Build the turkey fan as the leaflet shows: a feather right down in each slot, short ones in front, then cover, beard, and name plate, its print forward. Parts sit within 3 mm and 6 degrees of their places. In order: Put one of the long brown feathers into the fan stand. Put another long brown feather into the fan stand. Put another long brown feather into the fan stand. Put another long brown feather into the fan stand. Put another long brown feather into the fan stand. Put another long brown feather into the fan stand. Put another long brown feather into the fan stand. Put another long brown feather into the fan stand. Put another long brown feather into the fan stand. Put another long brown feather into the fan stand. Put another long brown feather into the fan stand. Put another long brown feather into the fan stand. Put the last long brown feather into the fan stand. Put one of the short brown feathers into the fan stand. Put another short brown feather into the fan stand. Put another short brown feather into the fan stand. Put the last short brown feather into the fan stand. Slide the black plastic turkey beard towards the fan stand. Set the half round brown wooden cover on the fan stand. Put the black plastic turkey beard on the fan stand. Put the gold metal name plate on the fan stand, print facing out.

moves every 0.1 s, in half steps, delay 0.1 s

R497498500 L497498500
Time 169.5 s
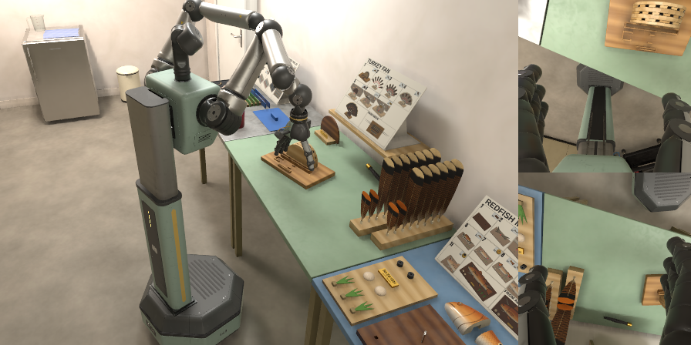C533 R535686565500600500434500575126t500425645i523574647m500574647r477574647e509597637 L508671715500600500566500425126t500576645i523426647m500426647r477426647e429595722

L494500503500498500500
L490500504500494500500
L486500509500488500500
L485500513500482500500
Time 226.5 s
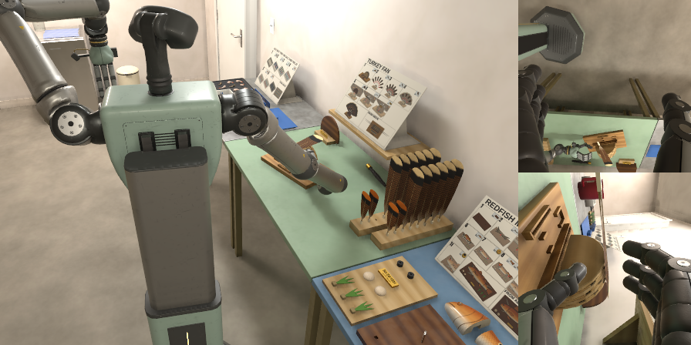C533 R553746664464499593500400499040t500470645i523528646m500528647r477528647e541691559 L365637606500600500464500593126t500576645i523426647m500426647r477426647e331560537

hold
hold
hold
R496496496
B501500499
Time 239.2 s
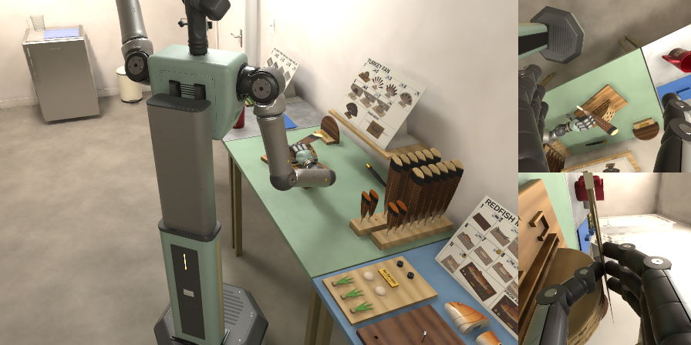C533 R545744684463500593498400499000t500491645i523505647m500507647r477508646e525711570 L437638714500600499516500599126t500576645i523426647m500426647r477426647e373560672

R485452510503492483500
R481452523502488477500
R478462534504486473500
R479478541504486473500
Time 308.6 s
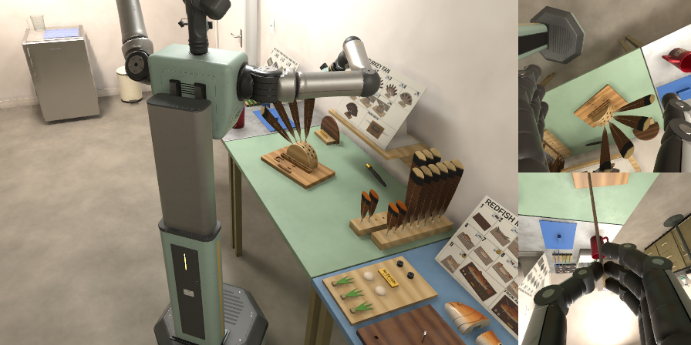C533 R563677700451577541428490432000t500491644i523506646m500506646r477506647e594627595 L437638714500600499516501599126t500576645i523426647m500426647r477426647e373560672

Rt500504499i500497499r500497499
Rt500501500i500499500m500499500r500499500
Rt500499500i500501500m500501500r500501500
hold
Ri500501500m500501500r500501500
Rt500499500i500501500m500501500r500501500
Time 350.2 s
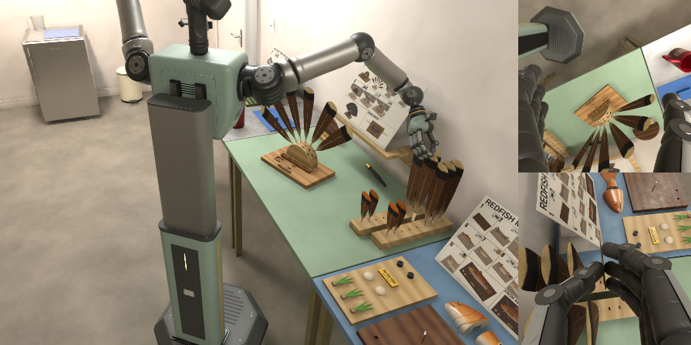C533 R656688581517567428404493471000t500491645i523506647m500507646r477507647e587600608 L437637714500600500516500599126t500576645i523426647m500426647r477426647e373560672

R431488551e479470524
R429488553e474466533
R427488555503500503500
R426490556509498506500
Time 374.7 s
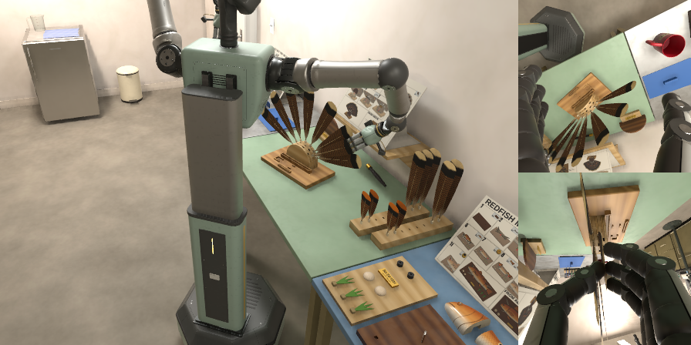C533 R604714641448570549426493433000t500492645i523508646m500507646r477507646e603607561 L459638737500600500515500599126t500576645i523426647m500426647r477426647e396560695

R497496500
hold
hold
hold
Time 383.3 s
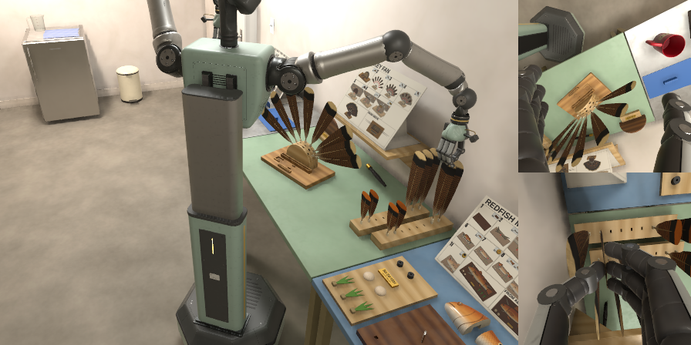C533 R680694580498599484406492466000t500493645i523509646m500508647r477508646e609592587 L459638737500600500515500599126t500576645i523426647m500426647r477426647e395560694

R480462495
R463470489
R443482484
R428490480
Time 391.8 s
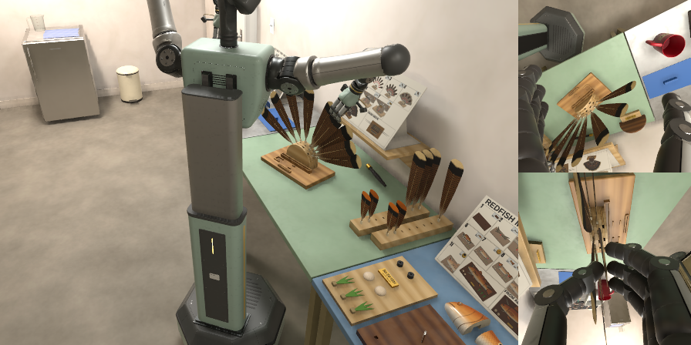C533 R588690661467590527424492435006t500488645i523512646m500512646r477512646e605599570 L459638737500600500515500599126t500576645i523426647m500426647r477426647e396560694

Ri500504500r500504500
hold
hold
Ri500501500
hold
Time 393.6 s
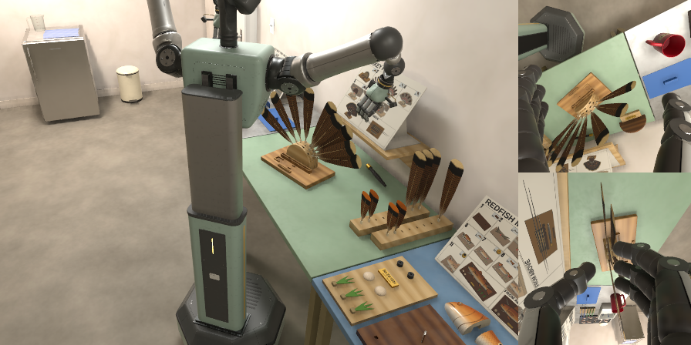C533 R615679641476595520419492442019t500481645i523518646m500518646r477518646e595585564 L459638737500600500515500599126t500576645i523426647m500426647r477426647e396560694

R578494437487508490500
R575496439490508490500t500501500r500499500
R577498441490508490500t500503499m500499500
R580498438487508490500t500501500
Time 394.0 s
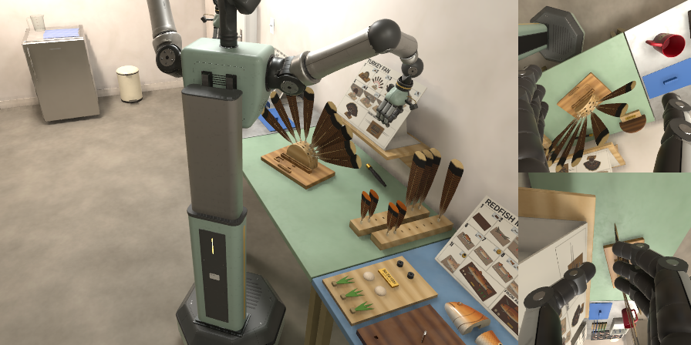C533 R633678627483598513415492448018t500481645i523517646m500517646r477517646e593580566 L459638737500600500515500599126t500576645i523426647m500426647r477426647e395560694

R580498438487508490500t500502500
R577500438490508490500t500504499i500498500m500498500r500498500
R577502438490508490500t500499500i500501500m500501500r500501500
R577502438489506492500t500502499i500499500m500498499r500498499
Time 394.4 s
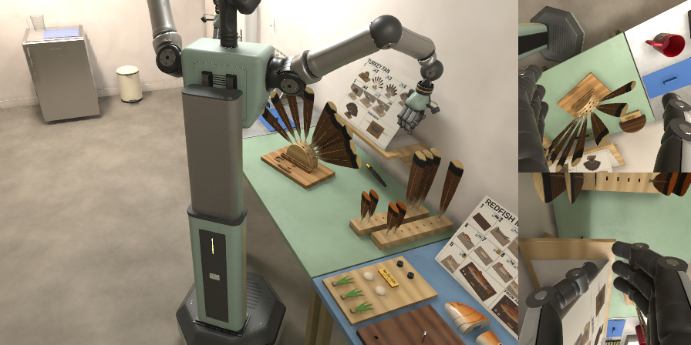C533 R651678614490599505412494454014t500484644i523517646m500516646r477516646e596578572 L459638737500600500515500599126t500576645i523426647m500426647r477426647e395560694

R577502438487506490500t500499501m500500501r500499500
R577504438489508489500m500499500
R578504437489508489500t500500501i500500501r500501500
R574506438489508492500i500499501r500500501
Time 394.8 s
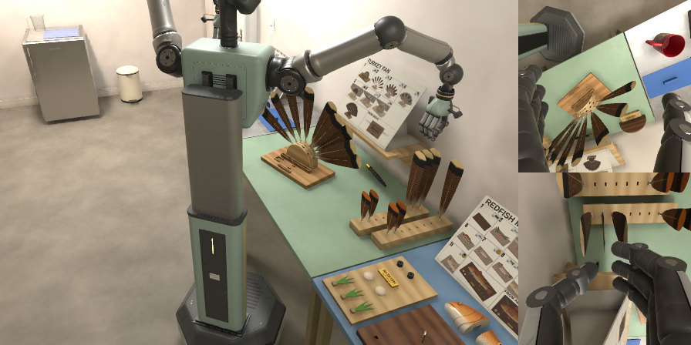C533 R669680600496600497409496459014t500483645i523516646m500515647r477515646e601581580 L459638737500600500515500599126t500576645i523426647m500426647r477426647e395560694

R570512440490506493500
R559522445493504493500i500499500r500499500
R543532453
R526534461
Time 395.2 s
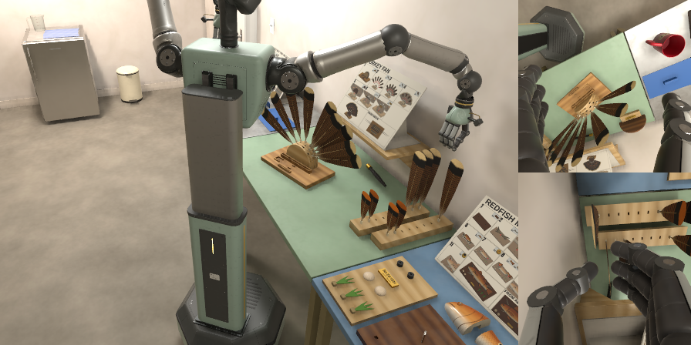C533 R684684588500600491407497463013t500483645i523516647m500515646r477515647e607588587 L459638737500600500515500599126t500576645i523426647m500426647r477426647e395560694

R515526473
R507518482
R501508490
hold
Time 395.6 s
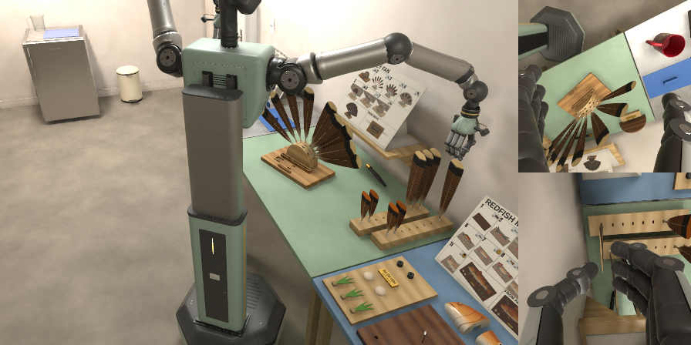C533 R688690583501600491407497463013t500483645i523515647m500515646r477515646e611595588 L459638737500600500515500599126t500576645i523426647m500426647r477426647e395560694

hold
hold
R497502497500502500500
R497510497
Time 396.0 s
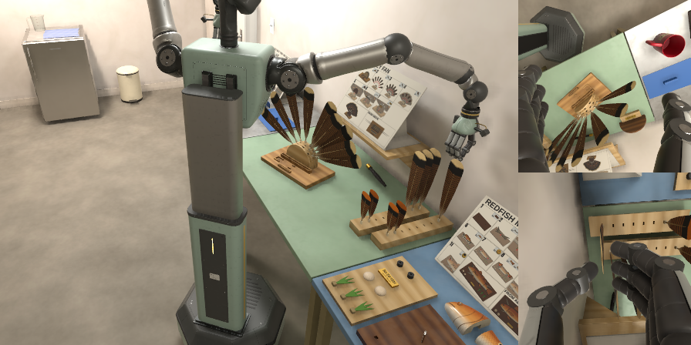C533 R688690583501600491407497463013t500483645i523515647m500515646r477515646e611596588 L459638737500600500515500599126t500576645i523426647m500426647r477426647e395560694

R496518499499502499500
R496522499
R496524499
R497524497
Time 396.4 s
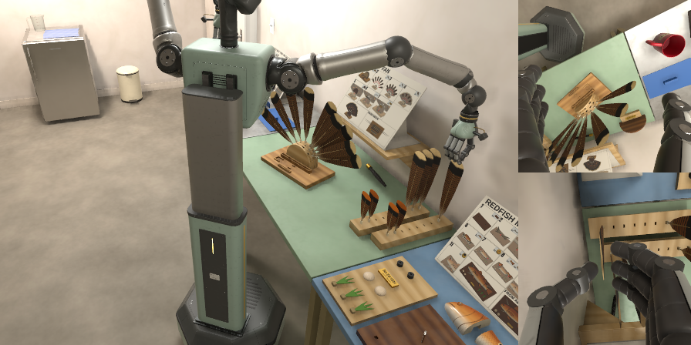C533 R688695583501600490407497464013t500483645i523515647m500515646r477515646e612598588 L459638737500600500515500599126t500576645i523426647m500426647r477426647e395560694

R497518497
R496512499
hold
R496500499
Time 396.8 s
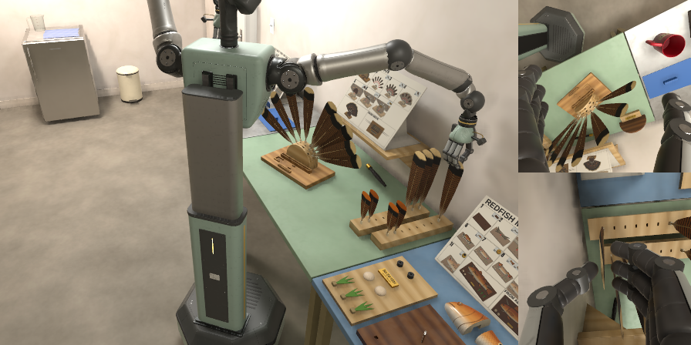C533 R688698583501600490407498464013t500483645i523515647m500515646r477515646e612600588 L459638737500600500515500599126t500576645i523426647m500426647r477426647e395560694

hold
Rt500504500i500496500m500497500r500497500
Rt500505500i500494500m500496500r500495500
Rt500505500m500496500
Rt500505500i500494500m500496500r500495500
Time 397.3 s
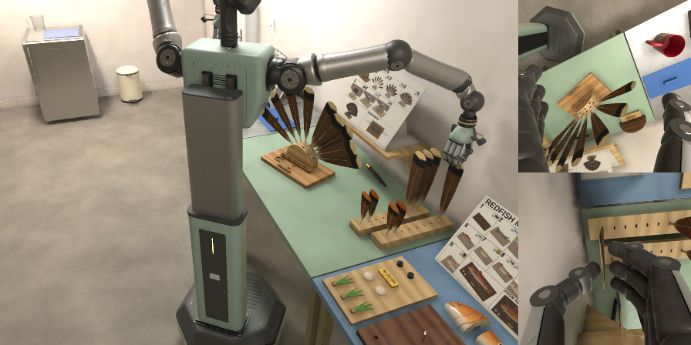C533 R688698583501600490407498464008t500487645i523512647m500512646r477512647e612600588 L459638737500600500515500599126t500576645i523426647m500426647r477426647e395560694

Rt500505500i500494500m500496500r500495500
Rt500505500i500494500m500496500r500495500
Rt500502500m500495500r500495500
Ri500498499m500501500r500499499
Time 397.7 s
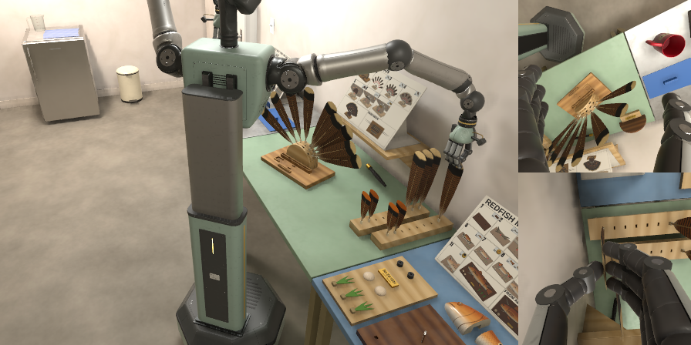C533 R688698583501600490407498464000t500490646i523506648m500508647r477507647e612600588 L459638737500600500515500599126t500576645i523426647m500426647r477426647e395560694

Rt500505497i500497498m500500499r500498498
Rt500509496i500496498m500498499r500497498
Rt500510495i500495497m500496498r500495498
R496494499t500509496
R496486499i500494498m500497499
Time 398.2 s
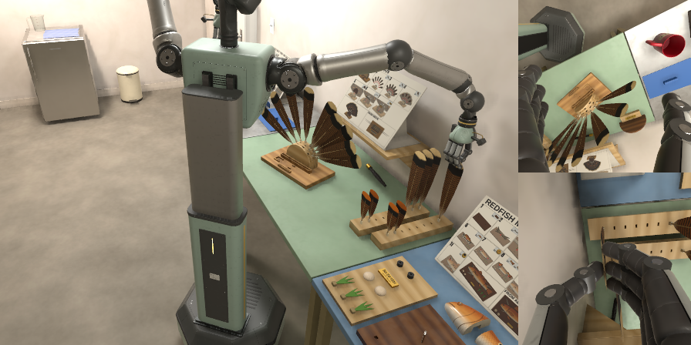C533 R688698583501600490407498464000t500491645i523506647m500507646r477508646e612600588 L459638737500600500515500599126t500576645i523426647m500426647r477426647e395560694

R496476499
R496470499
R494462497
R493458496
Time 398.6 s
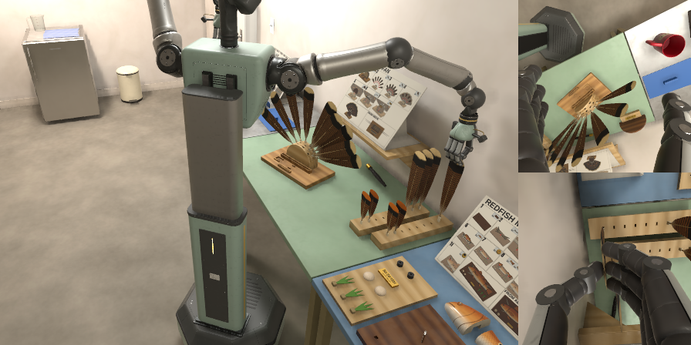C533 R688694583501600490407498464000t500491645i523506647m500507646r477508647e611597588 L459638737500600500515500599126t500576645i523426647m500426647r477426647e395560694

R482462493
R460474486500500503500
R440484481
R426492476500502503500
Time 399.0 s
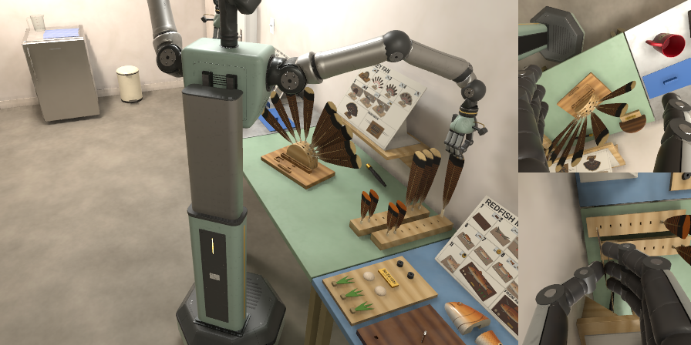C533 R683687581500600490407497464000t500491645i523506647m500507646r477508647e606589582 L459638737500600499515501599126t500576645i523426647m500426647r477426647e395560694

R418494473499502504500
R412496470
R409494476499500504500
R406494487499500504500e451470453
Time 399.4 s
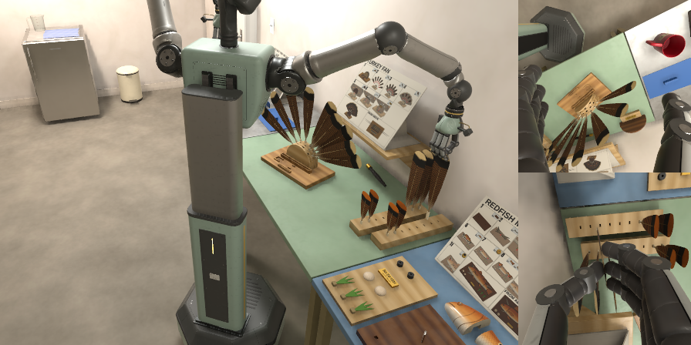C533 R665687575499599489407495465000t500491645i523506647m500507646r477508647e596580570 L459638737500600499515500599126t500576645i523426647m500426647r477426647e395560694

R407492504499502504500
R410488521
R416486538500500503500
R426486553
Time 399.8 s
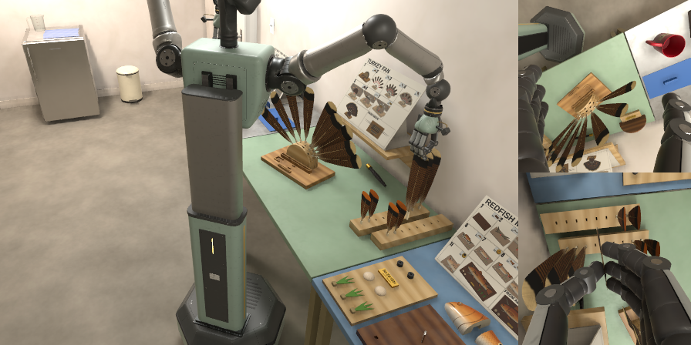C533 R648685577497599489406493466000t500491645i523506647m500507646r477508647e587575563 L459638737500600500515500599126t500576645i523426647m500426647r477426647e396560695

R434488565
R437488570
R440486570e497498497
R437482567500498503500e504516484
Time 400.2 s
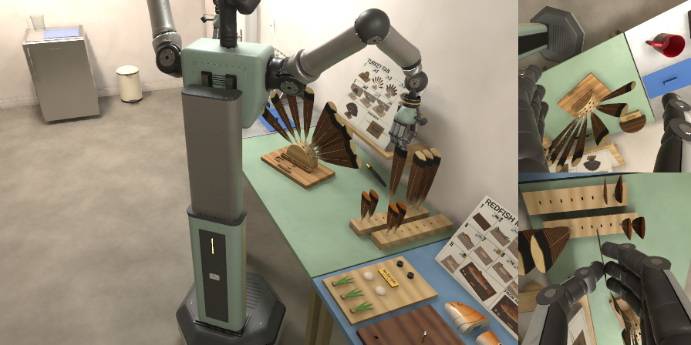C533 R632682592496599488407492465000t500491645i523506647m500507646r477508647e582572561 L459638737500600500515500599126t500576645i523426647m500426647r477426647e396560695

R437482567503496503500
R439480566503494503500
R439478566501492501500
R440476567503492503500
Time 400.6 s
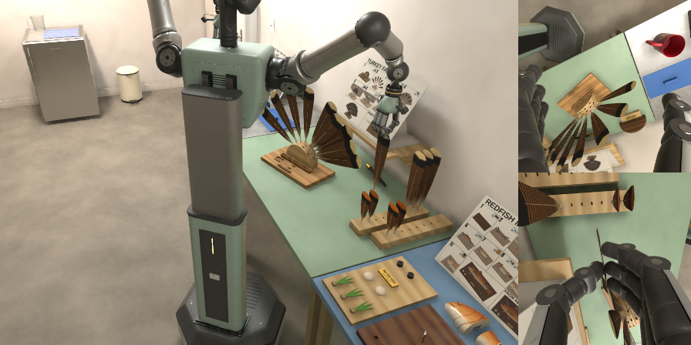C533 R621679605496599489408492463000t500491645i523506647m500507646r477508647e583573560 L459638737500600500515500599126t500576645i523426647m500426647r477426647e396560695

R439474569503492503500
R440472567503492503500
R440470567504492501500
R440470567504490501500
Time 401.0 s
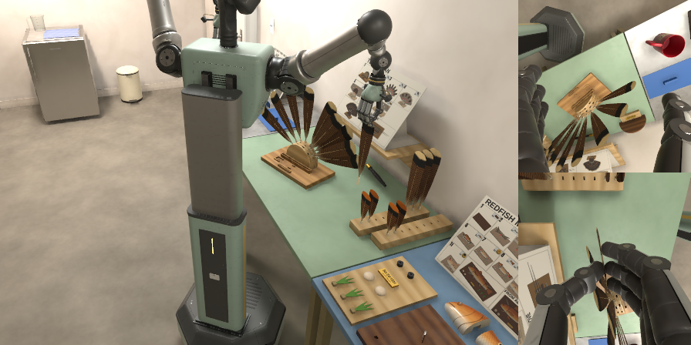C533 R606673623495599491411492456000t500492645i523506647m500507646r477508647e586573564 L459638737500600500515500599126t500576645i523426647m500426647r477426647e396560695

R440472565504490504500
R439472566504492504500
R437472567503492503500
R436472566503490503500
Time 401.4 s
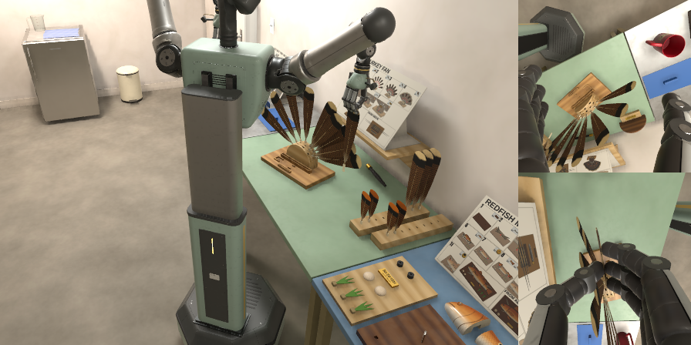C533 R595668635495600492414492451000t500492645i523506647m500507646r477508647e589572570 L459638737500600500515500599126t500576645i523426647m500426647r477426647e396560694

R437472567503490503500
R439472566504490501500
R439472566506492503500
R439472566504492504500
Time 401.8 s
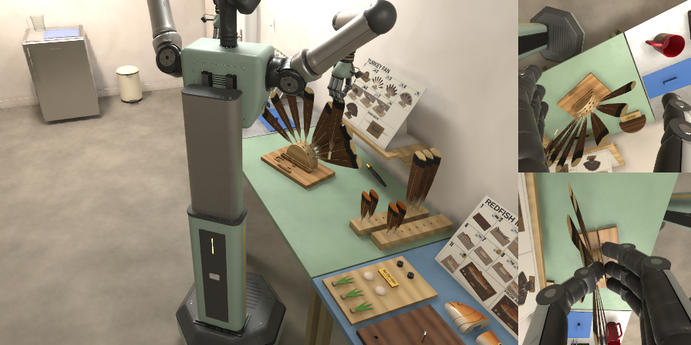C533 R581661652495600494418492444000t500492645i523506647m500507646r477508647e592568584 L459638737500600500515500599126t500576645i523426647m500426647r477426647e396560694

R440476570504492504500e507486571
R450486574506492506500
R462502577507494507500
R474514573509498506500
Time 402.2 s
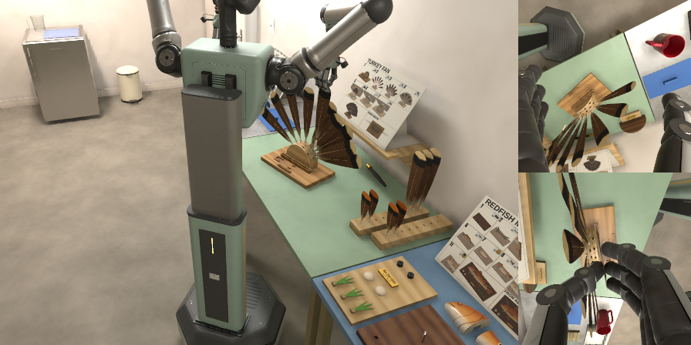C533 R569657668492600496422491439000t500492645i523506647m500507646r477508647e592564600 L458638737500600500515500599126t500576645i523426647m500426647r477426647e396560694

R485522564509500506500
R495524551507500504500e515516551
R502526538506500503500e525528541
R507526527506500503500
